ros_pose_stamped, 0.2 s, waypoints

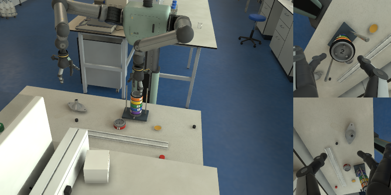R 482 -427 308, -3 0 -100, -98 18 2, 80, tips 0 -50 145, 23 103 129, 0 48 147, -23 103 129. L 379 13 229, -1 0 -100, 81 58 -1, 82, tips 0 50 145, 23 -100 131, 0 -49 147, -23 -100 132. Base. Camera 1762 244 1162, -81 -10 -58, -17 98 7
right_pose: {position: {x: 0.4819, y: -0.4269, z: 0.3078}, orientation: {x: 0.641, y: -0.768, z: -0.008, w: 0.010}}
right_gripper: {position: 0.0802}
right_thumb: {thumb_x: 0.0000, thumb_y: -0.0499, thumb_z: 0.1450}
right_index: {index_x: 0.0230, index_y: 0.1027, index_z: 0.1289}
right_middle: {middle_x: 0.0000, middle_y: 0.0480, middle_z: 0.1468}
right_ring: {ring_x: -0.0230, ring_y: 0.1026, ring_z: 0.1292}
left_pose: {position: {x: 0.3786, y: 0.0130, z: 0.2286}, orientation: {x: -0.458, y: -0.889, z: 0.002, w: 0.002}}
left_gripper: {position: 0.0820}
left_thumb: {thumb_x: 0.0000, thumb_y: 0.0504, thumb_z: 0.1449}
left_index: {index_x: 0.0230, index_y: -0.1002, index_z: 0.1314}
left_middle: {middle_x: 0.0000, middle_y: -0.0493, middle_z: 0.1467}
left_ring: {ring_x: -0.0230, ring_y: -0.0996, ring_z: 0.1319}
base: {forward: 0.0000, left: 0.0000, turn_left: 0.000}

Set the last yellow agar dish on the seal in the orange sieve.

right_pose: {position: {x: 0.4819, y: -0.4266, z: 0.3078}, orientation: {x: 0.641, y: -0.768, z: -0.008, w: 0.010}}
right_gripper: {position: 0.0797}
right_thumb: {thumb_x: 0.0000, thumb_y: -0.0496, thumb_z: 0.1449}
right_index: {index_x: 0.0230, index_y: 0.1026, index_z: 0.1293}
right_middle: {middle_x: 0.0000, middle_y: 0.0488, middle_z: 0.1465}
right_ring: {ring_x: -0.0230, ring_y: 0.1022, ring_z: 0.1291}
left_pose: {position: {x: 0.4113, y: 0.0670, z: 0.2836}, orientation: {x: -0.512, y: -0.859, z: 0.000, w: 0.002}}
left_gripper: {position: 0.0702}
left_thumb: {thumb_x: 0.0000, thumb_y: 0.0446, thumb_z: 0.1449}
left_index: {index_x: 0.0230, index_y: -0.1010, index_z: 0.1301}
left_middle: {middle_x: 0.0000, middle_y: -0.0399, middle_z: 0.1467}
left_ring: {ring_x: -0.0230, ring_y: -0.1009, ring_z: 0.1304}
base: {forward: -0.0006, left: -0.0002, turn_left: 0.000}
